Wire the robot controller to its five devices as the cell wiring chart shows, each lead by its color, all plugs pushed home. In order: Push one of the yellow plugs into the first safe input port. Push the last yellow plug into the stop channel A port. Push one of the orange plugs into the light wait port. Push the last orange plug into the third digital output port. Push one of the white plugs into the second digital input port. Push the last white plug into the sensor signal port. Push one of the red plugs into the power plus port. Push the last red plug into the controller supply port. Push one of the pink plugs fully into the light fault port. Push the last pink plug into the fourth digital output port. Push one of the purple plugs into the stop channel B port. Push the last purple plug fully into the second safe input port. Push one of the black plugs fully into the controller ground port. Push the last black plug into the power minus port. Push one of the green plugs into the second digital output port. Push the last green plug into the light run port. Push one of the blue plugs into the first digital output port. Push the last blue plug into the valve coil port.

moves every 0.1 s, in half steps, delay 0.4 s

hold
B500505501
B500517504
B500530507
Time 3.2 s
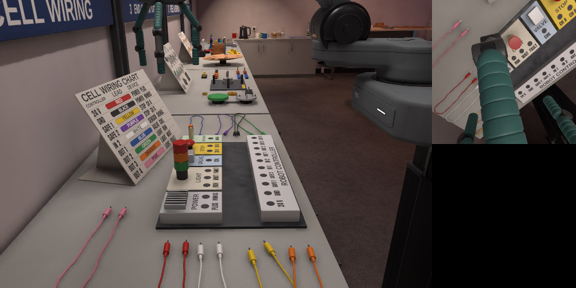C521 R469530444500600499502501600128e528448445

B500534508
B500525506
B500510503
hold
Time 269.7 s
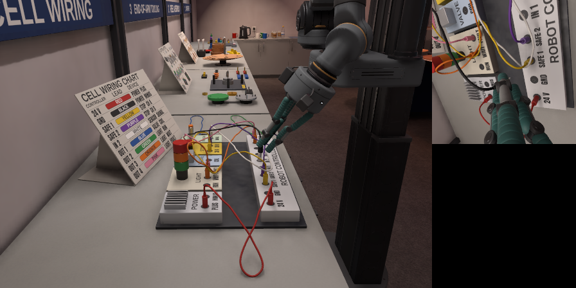C521 R528579443447583517578540548015e568464460

R499516494498500498500
hold
hold
hold
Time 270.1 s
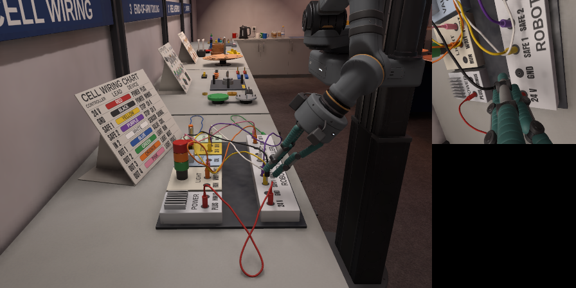C521 R531591434445581521577540550016e573478447

hold
hold
hold
hold
hold
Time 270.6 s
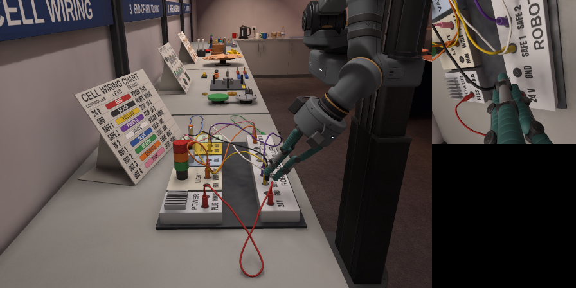C521 R531592434446582520578539549016e572479447

hold
R502502498
R504516499504500501500
R508530499506500501500
R506528499
R502516498
R500510500
R500510500
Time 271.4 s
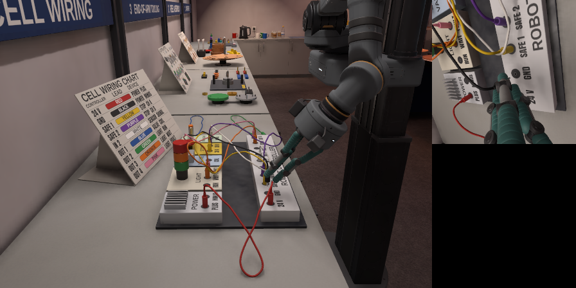C521 R532595434446581522578538550015e573483444

R500510500
R500510498
hold
hold
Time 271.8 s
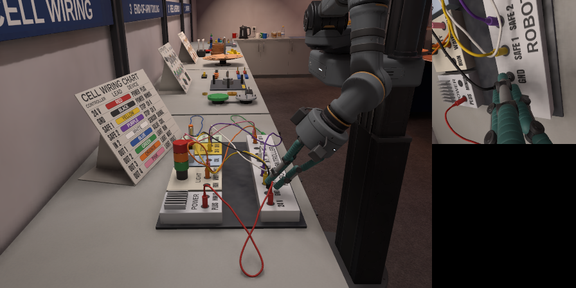C521 R532598434446581522578538550016e573485443

hold
hold
hold
R500504498
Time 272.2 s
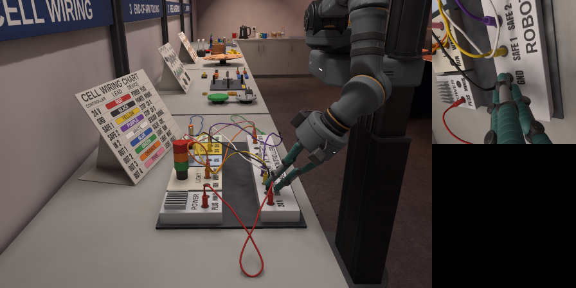C521 R532599434445581523577539550015e573487443

R502510498
R502514498
R500516498
R502518498
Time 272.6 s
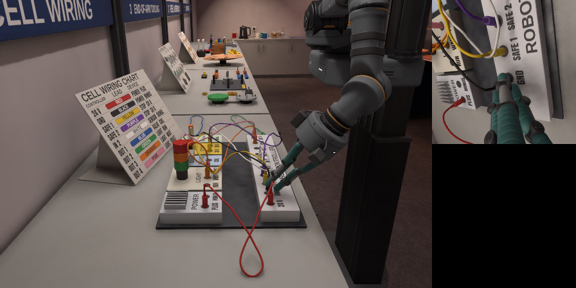C521 R532599434445581523577539550015e573487443

R502520498
R502522498
R500520498
hold
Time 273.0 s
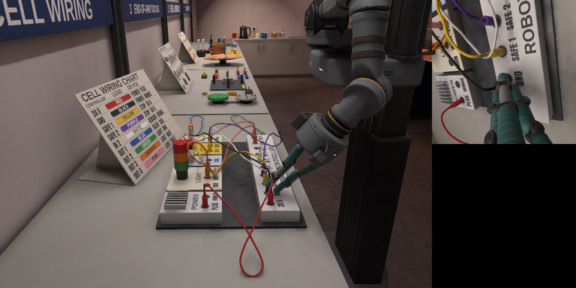C521 R532600434445580523577539550016e574488442

hold
hold
hold
hold
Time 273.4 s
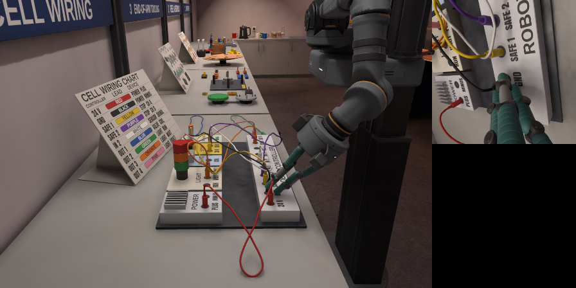C521 R532601434444580523577539551016e574489442

R502504498
R502496498
R502494498
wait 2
R502496498
hold
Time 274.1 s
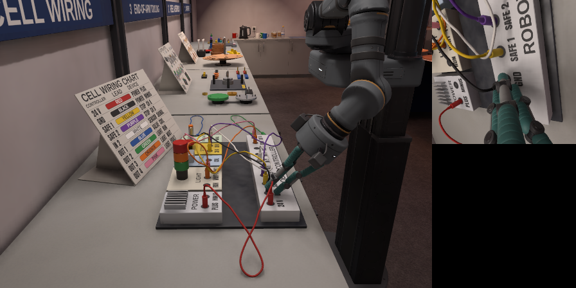C521 R532601434446581522578538550015e574488442

hold
hold
R502496498
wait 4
R502498498500500502512
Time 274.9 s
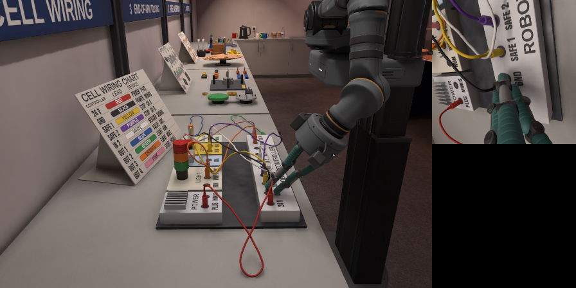C521 R532601434446581522578538550015e573488442

hold
R502498500500500500500
hold
R502496500
R511486496
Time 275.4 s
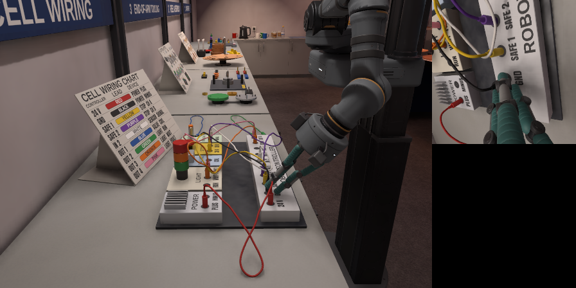C521 R532601433445581522577539550020e574488442

R519474493
R524464492
R519470493
R509486495
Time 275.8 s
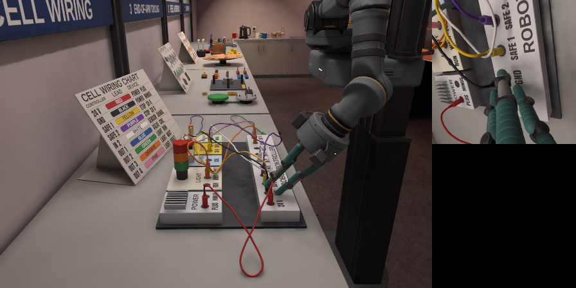C521 R533600433445581522578539550028e574487442

hold
hold
hold
R498504502502500498500
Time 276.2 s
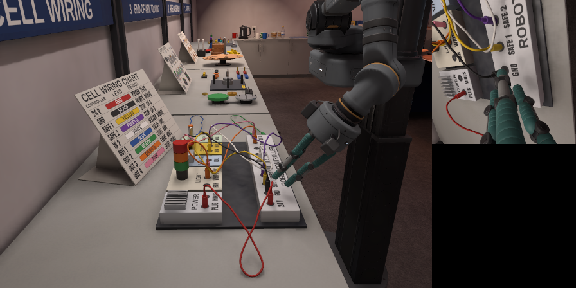C521 R537593431445581522577539550028e578482443

R493510505505500495500
R485516506506500491500
R481520507508500487500
R480524509508500489500
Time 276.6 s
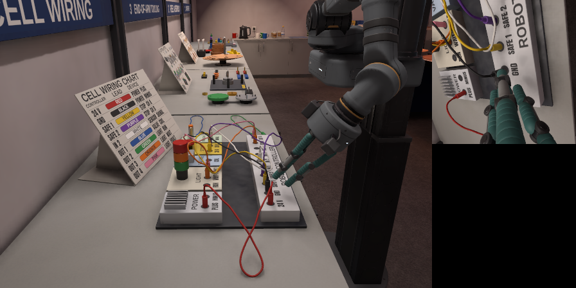C521 R537593431445581522578538550028e578482443

R483522507505500493500
R487518506
R491512505
hold
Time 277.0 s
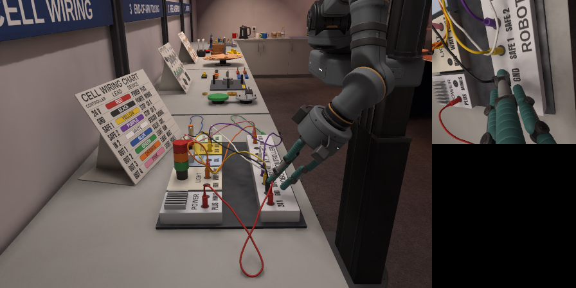C521 R534597433451583527580530552028e573484442

hold
hold
R500500500500500500486
hold
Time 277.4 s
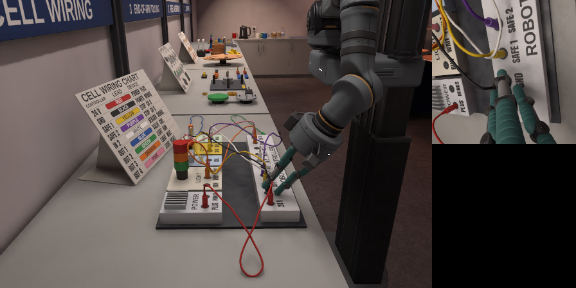C521 R531601434453584528581527552028e569487442

hold
hold
R500500500500500500491
R500500498500500500492e496504510
